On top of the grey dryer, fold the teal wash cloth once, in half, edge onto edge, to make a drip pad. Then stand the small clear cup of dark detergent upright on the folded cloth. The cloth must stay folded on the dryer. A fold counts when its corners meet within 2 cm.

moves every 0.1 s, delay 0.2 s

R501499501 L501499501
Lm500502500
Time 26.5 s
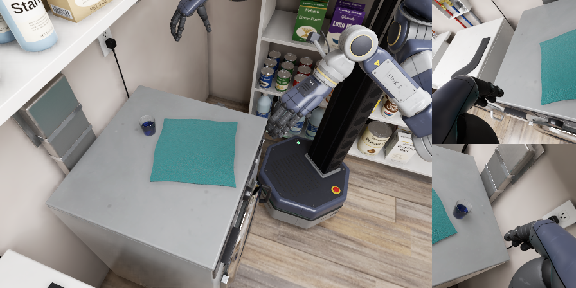C552 R484640478500600500409500459096t515488623i521606624m504606625r487607622l472604602e527635550 L551642379500600500591500541096t515512623i521394624m504394625r487393622l472396602e633632355

Li498500500m500519499r500511501l500502501
Li496500500m500544485r500542494l502524507
Li495500500m501556462r502564467l506554496
Lm502542456r503552448l507562468
Li498500500m502519468r502525453l504539454
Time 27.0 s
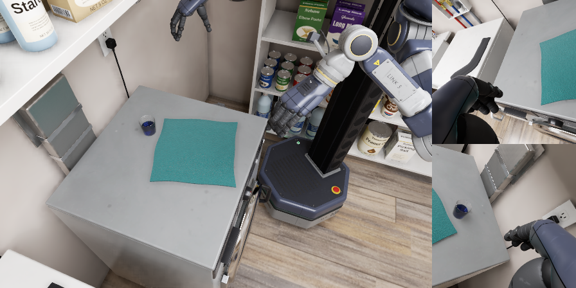C552 R484640478500600500409500459096t515488623i521606624m504606625r487607622l472604602e527635550 L551642379500600500591500541081t515512623i517394624m504437610r488436615l474421609e633632355

Ll501512464
Lm501502493l500499483
Lm500500495r500499497l501500495
Rm500498500 Lr500500498l501501497
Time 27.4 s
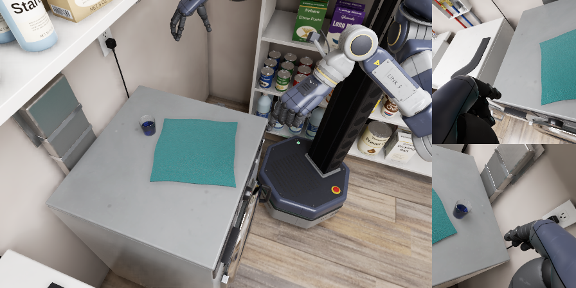C552 R484640478500600500409500459096t515488623i521606624m504606625r487607622l472604602e527635550 L551642379500600500591500541071t515512623i516395624m506457578r490460568l478461563e633632355

Ri498500500m500481499r500489501l500498501 Lr500500499l501500498
Ri496500500m500456485r500458494l502476507
Ri495500500m502444462r502436467l506446496
Rm502457456r503448447l507438468
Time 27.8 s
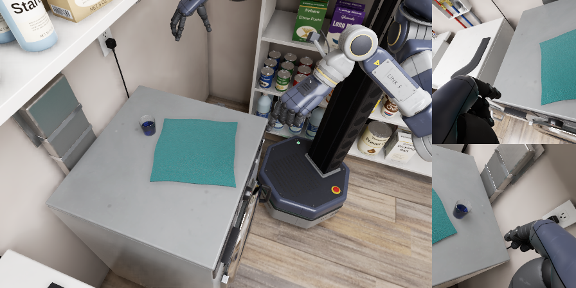C552 R484640478500600500409500459092t515488623i519606624m504585623r487592623l472598605e527635550 L551642379500600500591500541072t515512623i516395624m506456574r490460566l479461560e633632355

Ri498500500m502481468r502475456l504461454
Rl502488462
Rm500499494
Rm500500495r500501495l501500494
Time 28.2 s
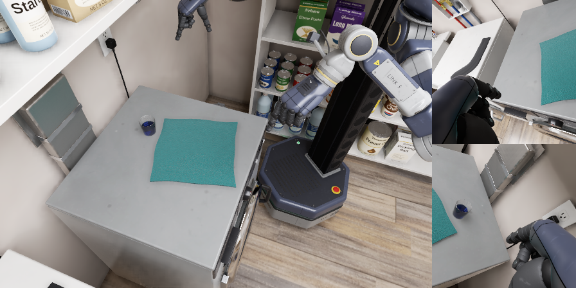C552 R484640478500600500409500459071t515488623i516605624m506544579r490539571l478539565e527635550 L551642379500600500591500541072t515512623i516395624m506456574r490460566l479461559e633632355

R501503500l500500498 L501503500
R501509500e500510499 L501509500e500510500
R501516501e499517499 L501515501e499517500
R501517501e499518499 L501517501e498518499
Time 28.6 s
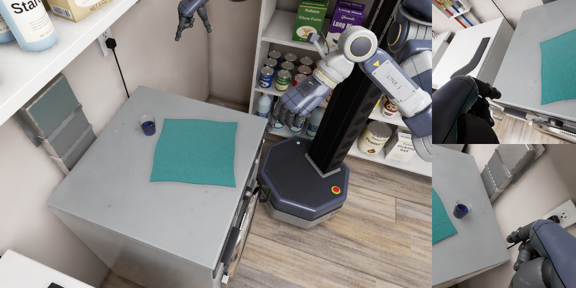C552 R484642478500600500409500459072t515488623i516605624m506544574r490540567l479539560e527637550 L551644379500600500591500541072t515512623i516395624m506456574r490460566l479461559e634633355

R501512501e499513499 L501513501e499513500
R501505501
hold
hold
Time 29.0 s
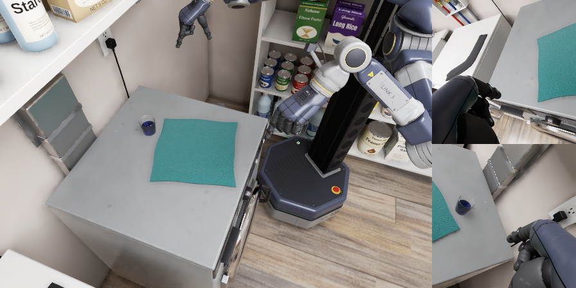C552 R484648478500600500409500459072t515488623i516605624m506544574r490540567l478539560e527642550 L551650379500600500591500541072t515512623i516395624m506456574r490460566l479461559e633639355

L501500500
hold
R501502498t500505501i499496501 L497502500t500495501i500504501
R502510491500503500500t500512501i499489501 L486510500500503500500t500488501i500511501
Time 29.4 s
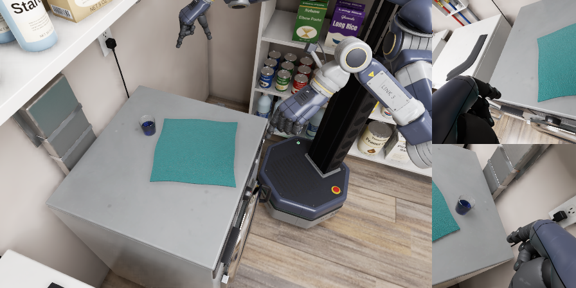C552 R484648478500600500409500459072t515488623i516605624m506544574r490540567l478539560e527642550 L551650379500600500591500541072t515512623i516395624m506456574r490460566l479461559e634639355

R502519484500506500500i500489501 L475518499500506500500i500512501
R503526479500506500500t500513500i500487500 L465524498500507500500t500487500i500514500
R503529476500507500500t500503500i500498500 L460528498500507501500t500497500i500503500
R503530475500509501500t500513501i500487501m500500498r500500498l501500499 L459529499500509501500t500487501i500513501m500500499r500499498l500500499e479509506
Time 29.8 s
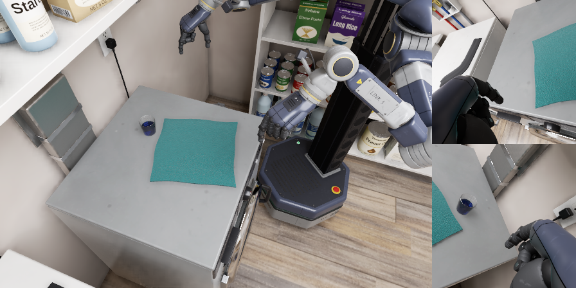C552 R485655472500600500406500465053t515500624i515593625m506544574r490540567l478539560e527646546 L541657378501600500594499535052t515500624i516408625m506456574r490460566l479461559e628642357

R504530476500511501500t500505500i500495500m501500500r500500499l501500500e498509480 L460529499500511501500t500495500i500504500m500501500r500499500l500500501e479506506
R504529476500511500500t500514500i501486500m500500499r500500499l500500499 L460528498499511501500t500486500i500513500m500500499r500500499l500500499e476506508
R503529476500511500500t501526496i502476496m500500497r500500497l500500498 L459528498499510501500t501475496i501524496m500500497r500500497l500500498e475506509
R503530476500511501500t500498500i500503500m500500501r500500501l500500501 L458529499500510501500t500502500i500497500m500500501r500500501l501500500e473504510
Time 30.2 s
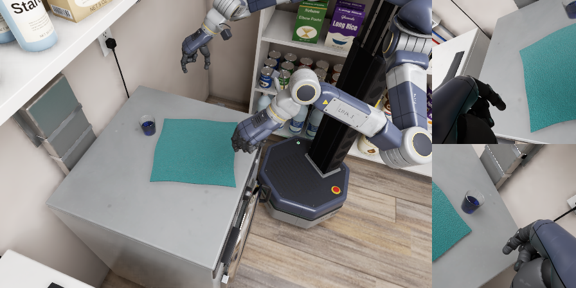C552 R486669461500600500402500479038t515510625i515583626m506544574r490540566l479539559e526650537 L523670377501600500598499521038t515490625i516418626m506457574r490460566l479461560e619645360

R504530476499510501500r500500501l500500501 L458529499500510501500i499490500m500500501r500500501l500500501
R504529476499509500500m500500502 L459528498500510501500
R503530476500508500500m500500501 L459528498500509501500
R503530476500507500500 L459528499500507502500
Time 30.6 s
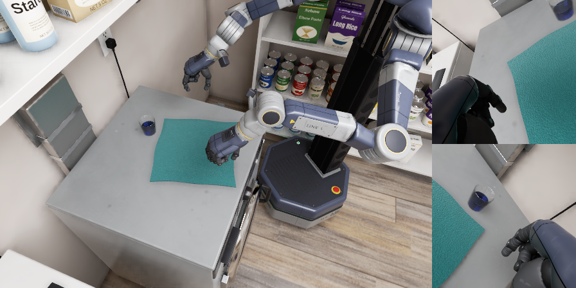C552 R487682450500600500400500495038t515510625i515584626m506544574r490540566l478539560e527655526 L504683376501600500600499505038t515490625i515416625m506457574r490460566l478461559e606647365

R504529476500507500500 L461527499500507502500
R503524480500506501500e503501477 L466523499500506501500
R502518485500505501500 L473517499499504501500
R502509493 L486508500
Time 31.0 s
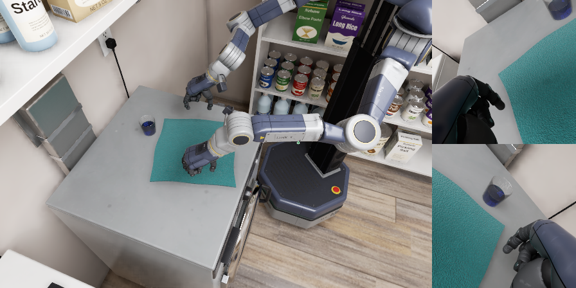C552 R488695440500600501400500505041t515508625i515585626m506543574r490540566l478539560e529657515 L487695375501600501600499495041t515492625i515415625m506456574r490460566l478461560e591646374

L496501501500501501500
hold
L502498501500500501500
hold
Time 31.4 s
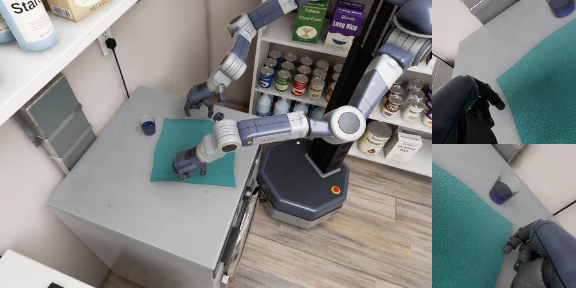C552 R488697438500600500400500507041t515508625i515585626m506543574r490540566l478539560e530657513 L483697375501600500600499492041t515492625i515415625m506456574r490460566l478461560e587645378

R500500500
hold
hold
hold
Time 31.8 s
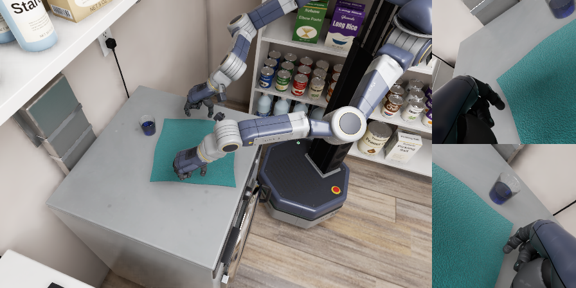C552 R488697438500600500400500507041t515508625i515585626m506543574r490540566l478539560e530657513 L483697375500600500600500493041t515492625i515415625m506456574r490460566l478461560e587645377

R501498501 L502498502
R502498501 L502497502
hold
R501499501
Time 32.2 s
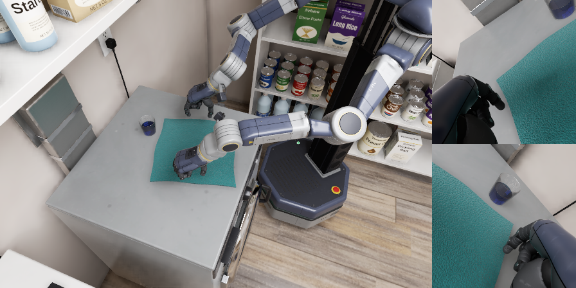C552 R488697438500600500400500507041t515508625i515585626m506543574r490540566l478539560e530657513 L484697375500600500600500492041t515492625i515415625m506456574r490460566l478461560e587645377

hold
hold
R501509502 L502509502
R501519503 L502518503
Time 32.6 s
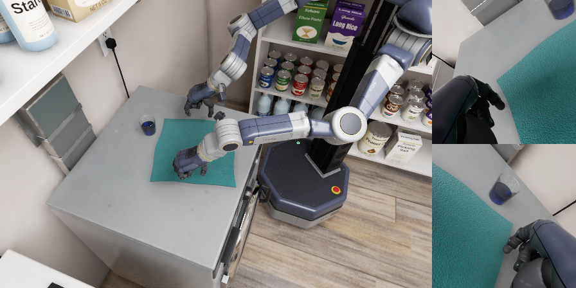C552 R488697438500600500400500507041t515508625i515585626m506543574r490540566l478539560e530657513 L484697375500600500600500493041t515492625i515415625m506456574r490460566l478461560e587645377

R501522504 L501521503
R501519503 L501519503
R501514502 L502515503
R502510502 L502510502
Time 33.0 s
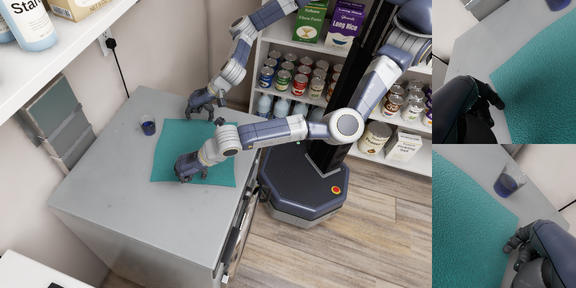C552 R488705439500600500400500507041t515508625i515585626m506543574r490540566l478539560e532661514 L484705376500600500600500493041t515492625i515415625m506456574r490460566l478461560e587649380

R502505502 L502505501
hold
R500504501t499499500i500499500
Li501500501
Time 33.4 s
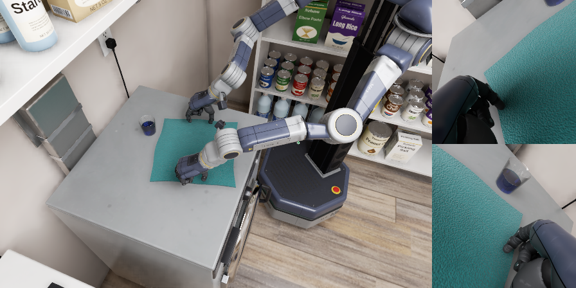C552 R489707439499600500400499507040t516509625i515586625m506543574r490540566l478539560e533662514 L484707376499600500600501493041t515491624i514415625m506456574r490460566l478461560e587650380

Rt499505500i500496500 Lt500495500i501505501
R501503501i500495500 L501503501
R501502501t500505500 L501502501i500504500
Ri500495500 Lt500496500
